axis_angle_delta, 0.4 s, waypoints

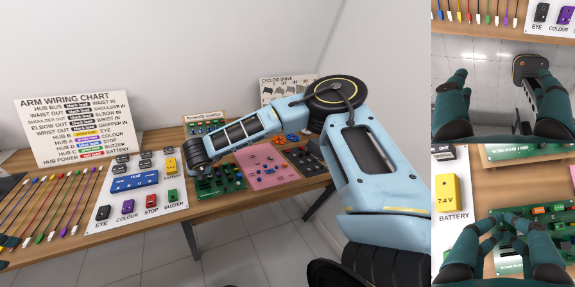R 506 -103 856, 48 -10 -87, -20 -98 0, 0, tips 19 -6 131, 19 8 131, -19 7 132, -19 -7 132. L 333 360 991, 0 0 -100, 0 -100 0, 112, tips 19 66 131, 19 -66 131, -19 -66 131, -19 66 131. Base. Camera 133 -29 1302, 72 -27 -63, -35 -94 0

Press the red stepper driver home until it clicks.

right position: 0.4 0.4 -1.3; rotation: 0.06 0.18 0.98 7.5; thumb: 0.0 0.4 -0.2; index: 0.0 -0.5 -0.2; middle: 0.0 -0.7 -0.3; ring: 0.0 0.7 -0.3
left position: 0.0 0.0 0.0; rotation: 0.91 -0.41 -0.04 0.1
base: 0.0 0.0 0.0
